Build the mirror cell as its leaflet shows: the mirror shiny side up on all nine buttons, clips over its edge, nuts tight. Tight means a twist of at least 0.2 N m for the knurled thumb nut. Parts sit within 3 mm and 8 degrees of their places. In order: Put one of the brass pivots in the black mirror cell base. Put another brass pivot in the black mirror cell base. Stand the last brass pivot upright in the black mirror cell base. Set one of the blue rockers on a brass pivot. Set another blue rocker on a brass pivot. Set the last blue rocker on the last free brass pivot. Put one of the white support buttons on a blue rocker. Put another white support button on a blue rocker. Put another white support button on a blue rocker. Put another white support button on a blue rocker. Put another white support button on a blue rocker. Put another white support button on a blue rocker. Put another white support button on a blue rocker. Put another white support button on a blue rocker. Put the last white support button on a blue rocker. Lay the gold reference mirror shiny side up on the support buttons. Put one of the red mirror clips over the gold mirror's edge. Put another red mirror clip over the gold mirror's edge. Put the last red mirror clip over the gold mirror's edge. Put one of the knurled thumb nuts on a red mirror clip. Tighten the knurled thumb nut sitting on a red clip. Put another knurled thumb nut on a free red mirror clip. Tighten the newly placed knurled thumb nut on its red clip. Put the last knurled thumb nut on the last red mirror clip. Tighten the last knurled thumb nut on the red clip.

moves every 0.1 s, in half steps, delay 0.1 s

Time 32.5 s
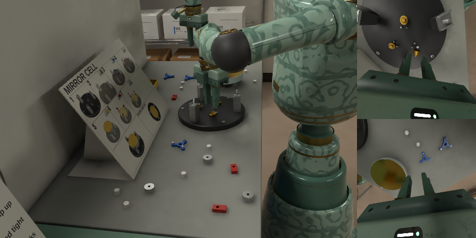C529 R509609604499600499423500564027e560554658 L518632513500600500563500423026e524565442

L500508500503500500500
L501516502
L503526500
L503532500e504530502
L500530500
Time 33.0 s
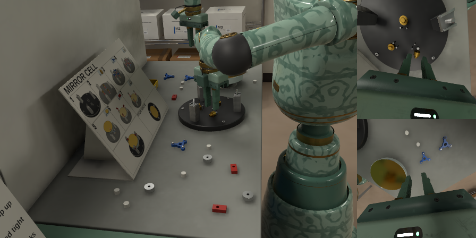C529 R509609604499600499423500564027e560554658 L518635513500600502563501423026e525568441

L499524498
L499518498
L502516499
L503510500
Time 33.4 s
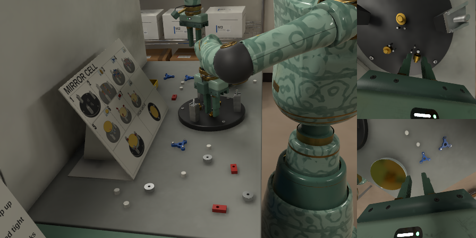C529 R508609604499600499423500564027e560554658 L518640513500600501563501423026e526573442

hold
hold
hold
hold
L500498500500500500474
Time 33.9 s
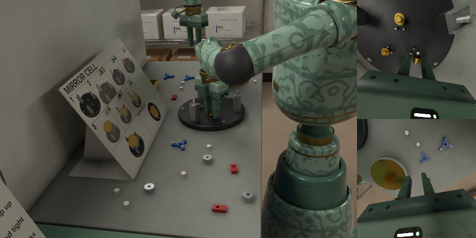C529 R509609604499600499423500564027e560554658 L519642513500600502563501423026e526573442

hold
hold
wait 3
L500490500
L502476499
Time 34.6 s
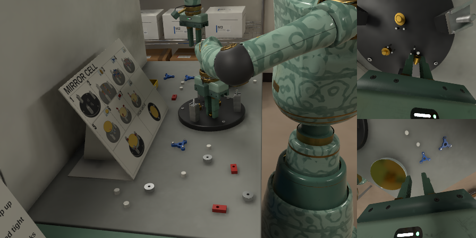C529 R508609604499600499423500564027e560554658 L518642513500600501563501423017e526573442

L500452497
L504438489
L515458452
L528490412
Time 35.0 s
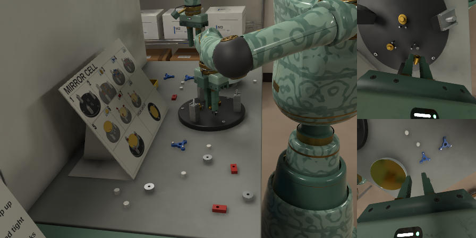C529 R508609605499600499423500564027e560554658 L519633512499600502563502423017e525567440

L536518390
L539534390
L538540404
L532540419
